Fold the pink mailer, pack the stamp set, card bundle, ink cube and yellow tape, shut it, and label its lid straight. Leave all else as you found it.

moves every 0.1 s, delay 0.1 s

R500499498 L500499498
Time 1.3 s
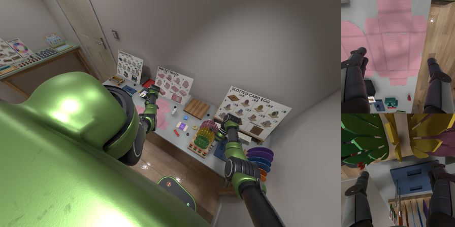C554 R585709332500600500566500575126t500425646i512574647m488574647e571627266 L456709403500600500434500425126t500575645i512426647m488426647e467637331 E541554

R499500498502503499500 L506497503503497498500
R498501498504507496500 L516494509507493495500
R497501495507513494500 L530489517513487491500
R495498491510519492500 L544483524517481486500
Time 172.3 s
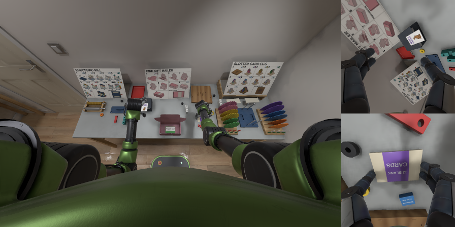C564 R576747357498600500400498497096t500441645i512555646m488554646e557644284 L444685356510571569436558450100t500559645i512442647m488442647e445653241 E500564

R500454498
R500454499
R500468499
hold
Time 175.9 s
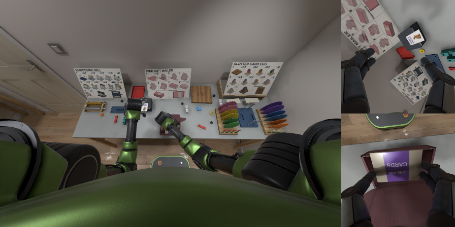C564 R501727324495600503400495501096t500442645i512555646m488554646e542651260 L444685356510571569436558450100t500559645i512442647m488442647e445653242 E500564

R501502502
hold
hold
hold
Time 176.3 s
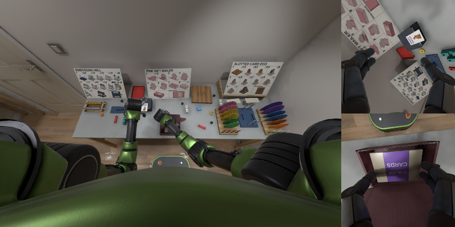C564 R500729326498600500400498502096t500442645i512555646m488554646e538649264 L444685355510571569436558450100t500559645i512442647m488442647e445653241 E500564

R500504503500499500500
R499510506
R499516506
R500521504500499501500
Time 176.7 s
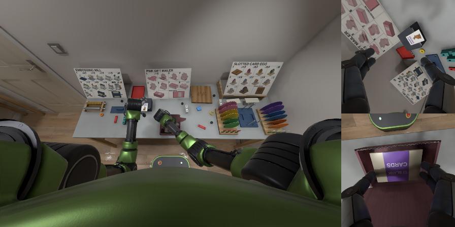C564 R500730327498600500400498501096t500442645i512555646m488554646e538649266 L444685356510571569436558450100t500559645i512442647m488442647e445653242 E500564

R500524502
R501526500
R500524500
R499522499
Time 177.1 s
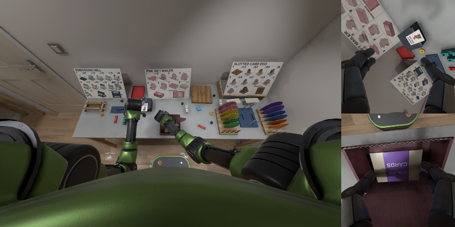C564 R500738329498600499400498500096t500442645i512555646m488554646e535647269 L444685356510571569436558450100t500559645i512442647m488442647e445653241 E500564

R500517499
R500512498
hold
R501503498
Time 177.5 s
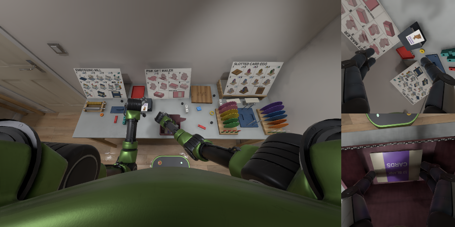C564 R500744329498600499400498500096t500442645i512555646m488554646e532646272 L444685356510571569436558450100t500559645i512442647m488442647e445653241 E500564

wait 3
Rt500503500i500497500m500497500
Rt500499500i500500501m500499500
Rt500499500i500502500m500502500
Rt500497500i500503500m500503500
Rt500496500i500504500m500504500
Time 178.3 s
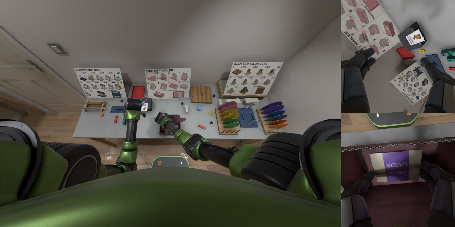C564 R500745328498600499400498500099t500440645i512556647m488556646e532646272 L444685356510571569436558450100t500559645i512442647m488442647e445653241 E500564

Ri500505500m500506500
Rt500499500m500504500
hold
R500495500
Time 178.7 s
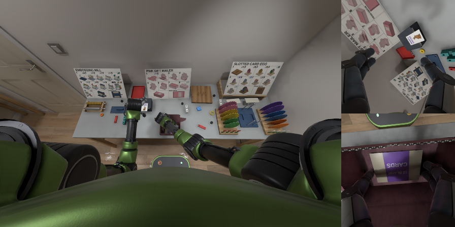C564 R500745328498600499400498500107t500437645i512561647m488561647e532646272 L444685356510571569436558450100t500559645i512442647m488442647e445653241 E500564

R501488500
R500477500
R501465499
R500458495
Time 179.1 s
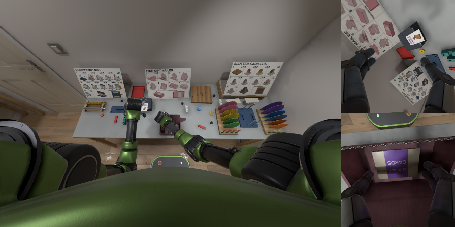C564 R500740329497600499400497500107t500437645i512561647m488561647e534647270 L444685356510571569436558450100t500559645i512442647m488442647e445653241 E500564

R501456488
R501464485
R501477488
hold
